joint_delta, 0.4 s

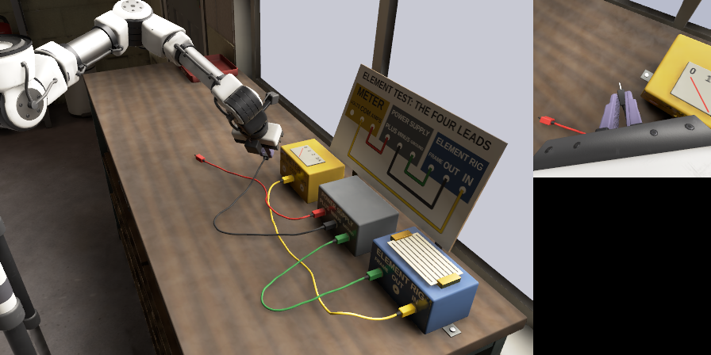R joints -35 101 107 113 -62 -86 61, 771 -67 64, 46 34 -82, 60 -80 0, 12. Torso joints 645. Base. Camera 221 -979 671, 43 72 -54, 85 -52 0

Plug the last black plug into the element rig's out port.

R497508488509489491500488 B500500500
